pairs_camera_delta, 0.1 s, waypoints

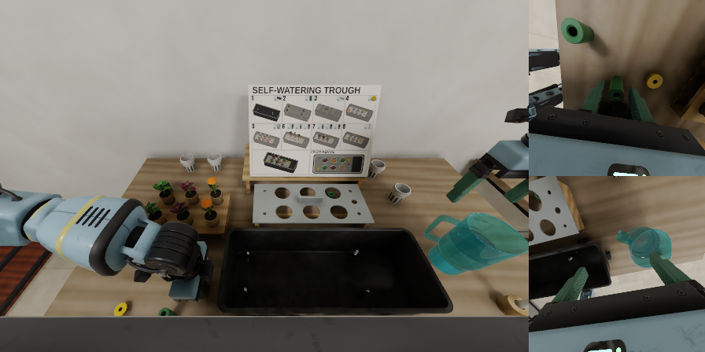R 448 40 390, 0 70 72, 100 0 0, 110. L -160 273 489, 0 70 72, 0 -72 70, 44. Base. Head 0 46. Camera 1407, 0 -70 -72

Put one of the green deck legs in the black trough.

R: position x=+0 y=+0 z=+0 | L: position x=+0 y=+0 z=+0 rotation rx=+0.3 ry=-0.1 rz=+0.3 grip=-42 | base forward=+0 left=+0 turn_left=+0.0 | head pan=+0.0 tilt=+0.6
